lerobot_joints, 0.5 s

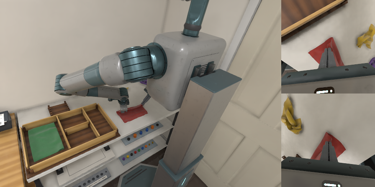R joints 43 50 -94 120 22 -56 -24, 439 -179 52, 32 25 -91, -87 -32 -39, 2. L joints 58 26 -115 115 21 -63 0, 440 26 50, 32 -26 -91, 86 -33 39, 2. Torso joints 929. Base. Camera -319 550 855, 62 -56 -56, -60 -79 12
{"right_j1.pos": 42.5, "right_j2.pos": 50.0, "right_j3.pos": -94.1, "right_j4.pos": 120.0, "right_j5.pos": 22.5, "right_j6.pos": -56.2, "right_j7.pos": -24.3, "right_grip.pos": 1, "left_j1.pos": 58.3, "left_j2.pos": 26.4, "left_j3.pos": -114.5, "left_j4.pos": 115.0, "left_j5.pos": 21.1, "left_j6.pos": -62.7, "left_j7.pos": 0.0, "left_grip.pos": 2, "t1.pos": 929.4, "forward.pos": 0.0, "left.pos": 0.0, "turn_left.pos": 0.0}

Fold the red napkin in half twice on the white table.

{"right_j1.pos": 37.0, "right_j2.pos": 52.0, "right_j3.pos": -97.0, "right_j4.pos": 120.1, "right_j5.pos": 5.6, "right_j6.pos": -49.6, "right_j7.pos": -28.6, "right_grip.pos": 0, "left_j1.pos": 54.3, "left_j2.pos": 27.6, "left_j3.pos": -119.5, "left_j4.pos": 116.2, "left_j5.pos": 4.8, "left_j6.pos": -61.5, "left_j7.pos": -4.3, "left_grip.pos": 0, "t1.pos": 929.3, "forward.pos": 0.0, "left.pos": 0.1, "turn_left.pos": 0.0}
